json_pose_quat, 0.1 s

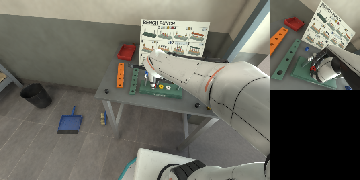R 513 154 52, -1 -1 -100, 98 -18 -1, 15, tips 22 47 177, 33 84 178, 9 83 178, -14 61 79, -31 60 72. Base. Camera 15 171 597, 62 12 -78, 19 -98 0
{"arm": {"position": [0.513, 0.154, 0.052], "rotation": [0.000, -0.768, -0.640, 0.005], "gripper": 0.015, "thumb": [0.022, 0.047, 0.177], "index": [0.033, 0.084, 0.178], "middle": [0.009, 0.083, 0.178], "ring": [-0.014, 0.061, 0.079], "little": [-0.031, 0.060, 0.072]}, "base": [0.000, 0.000, 0.000]}

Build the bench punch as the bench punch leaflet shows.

{"arm": {"gripper": 0.013, "ring": [-0.015, 0.061, 0.079]}}
